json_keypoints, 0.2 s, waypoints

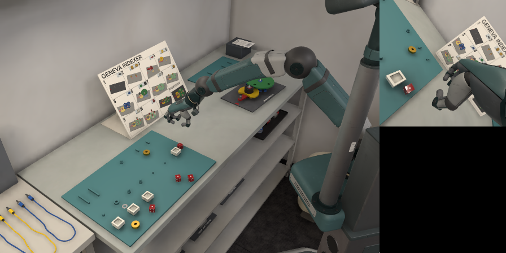R 474 531 80, 4 -3 -100, 57 82 0, 17, tips 17 24 106, 17 69 107, 7 43 74. Base. Camera -691 740 960, 78 -17 -60, -22 -98 -1
{"arm": {"points": [469.3, 535.2, 199.9, 463.6, 516.3, 80.1, 484.9, 546.6, 80.0], "thumb": [16.9, 24.1, 106.4], "index": [17.1, 68.9, 107.3], "middle": [6.6, 43.4, 73.7]}, "base": [0.0, 0.0, 0.000]}

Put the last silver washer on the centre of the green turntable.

{"arm": {"points": [421.1, 572.3, 193.8, 419.5, 552.6, 74.0, 437.5, 585.0, 74.1], "thumb": [16.9, 24.0, 106.4], "index": [17.1, 68.9, 107.2], "middle": [6.6, 43.5, 73.1]}, "base": [-0.1, 0.0, 0.000]}
